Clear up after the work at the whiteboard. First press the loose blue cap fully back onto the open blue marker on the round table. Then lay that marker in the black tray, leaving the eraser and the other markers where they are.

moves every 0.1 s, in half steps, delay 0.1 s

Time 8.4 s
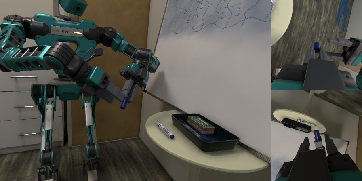C513 R486541381569561538433536565050e383514394 L493543387474571434431439462017e523517494

R526522516
R523522515497498499500
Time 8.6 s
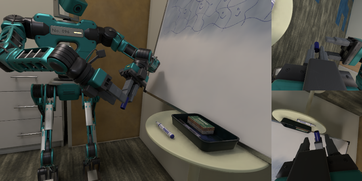C513 R488542381569561538433536565050e386514395 L493543387474571434431439461017e523517494

R521518512
R516514510500500500500
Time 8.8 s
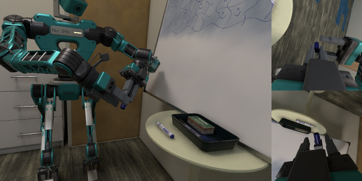C513 R492546384569561538433536564050e388514397 L493543387474571435431439461017e523517494

R509508505
hold
